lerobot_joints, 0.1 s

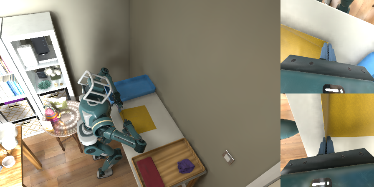R joints 87 48 -119 137 -122 67 -4, 285 -148 795, 9 9 -99, 98 18 10, 2. L joints 77 59 -109 137 -119 63 -87, 282 154 795, 4 -22 -97, -15 96 -22, 2. Torso joints 354. Base. Camera -37 -1085 2451, 27 62 -73, 93 -36 4
{"right_j1.pos": 86.7, "right_j2.pos": 47.8, "right_j3.pos": -119.1, "right_j4.pos": 137.2, "right_j5.pos": -121.7, "right_j6.pos": 66.6, "right_j7.pos": -4.1, "right_grip.pos": 2, "left_j1.pos": 76.5, "left_j2.pos": 58.5, "left_j3.pos": -108.6, "left_j4.pos": 136.9, "left_j5.pos": -118.5, "left_j6.pos": 62.6, "left_j7.pos": -87.4, "left_grip.pos": 2, "t1.pos": 354.5, "forward.pos": 0.0, "left.pos": 0.0, "turn_left.pos": 0.0}

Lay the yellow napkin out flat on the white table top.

{"right_j1.pos": 85.8, "right_j2.pos": 46.6, "right_j3.pos": -119.5, "right_j4.pos": 135.6, "right_j5.pos": -120.4, "right_j6.pos": 66.5, "right_j7.pos": -5.3, "right_grip.pos": 0, "left_j1.pos": 75.2, "left_j2.pos": 56.8, "left_j3.pos": -109.2, "left_j4.pos": 136.6, "left_j5.pos": -120.7, "left_j6.pos": 64.3, "left_j7.pos": -83.9, "left_grip.pos": 0, "t1.pos": 354.5, "forward.pos": 0.0, "left.pos": -0.1, "turn_left.pos": 0.0}
